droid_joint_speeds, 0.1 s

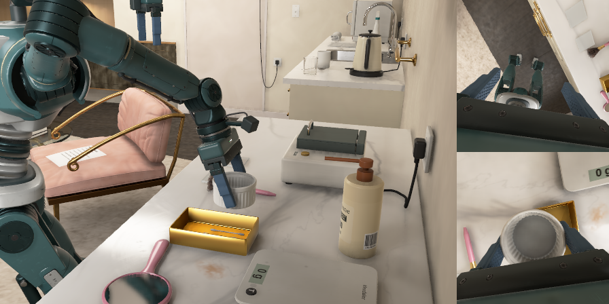R joints 13 117 -36 117 -95 50 -111, 349 -529 1000, 25 -24 -94, -70 -71 0, 89. L joints 136 11 -97 89 -45 94 -104, 352 -16 1255, 0 0 -100, 0 -100 0, 110. Torso joints 434. Camera -92 -1333 1410, 44 84 -33, 89 -46 0

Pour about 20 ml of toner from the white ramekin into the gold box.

[0.22, 0.31, -0.45, 0.33, 0.00, -0.27, 0.05, 0.28, 0.00, 0.01, 0.00, 0.01, 0.00, 0.00, 0.00, 0.00, 0.000]
